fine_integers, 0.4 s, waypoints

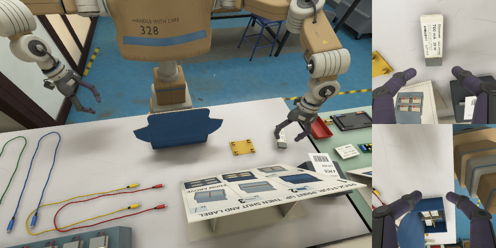R 340 -302 173, 6 29 -95, -98 21 0, 38, tips 0 -28 146, 0 27 147. L 543 433 71, 23 -7 -97, 30 95 0, 57, tips 0 37 146, 0 -37 147. Base. Camera 798 -34 659, -55 10 -83, 16 99 1
34047,-30238,17291,-18140,22556,2780,3842,0,-2764,14576,0,2738,14695,54261,43329,7083,4434,28685,-561,5717,0,3710,14637,0,-3667,14672,0,0,0

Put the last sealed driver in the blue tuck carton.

34075,-30231,17273,-18140,22557,2783,3721,0,-2767,14573,0,2767,14612,54633,43388,2596,4442,28692,-560,5768,0,3714,14635,0,-3737,14650,-24,19,0
